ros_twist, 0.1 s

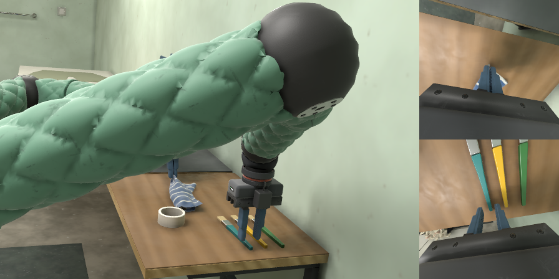R 737 -30 34, 0 0 -100, 100 -5 0, 26. L 715 396 28, 10 -1 -99, 99 -11 10, 2. Camera 215 -846 476, 43 87 -24, 90 -41 11

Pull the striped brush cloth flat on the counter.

right_twist: {linear: {x: -0.014, y: 0.131, z: 0.046}, angular: {x: 0.00, y: 0.00, z: 0.05}}
right_gripper: {position: 0.029}
left_twist: {linear: {x: -0.004, y: 0.002, z: 0.002}, angular: {x: 0.00, y: 0.00, z: 0.00}}
left_gripper: {position: 0.004}
